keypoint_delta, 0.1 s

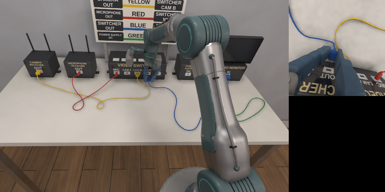R 45 590 774, -5 100 0, -100 -5 -4, 19. Base. Camera 637, 4 68 73, 100 -5 0

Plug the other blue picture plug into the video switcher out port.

R499499508480498502518500503 B500500500
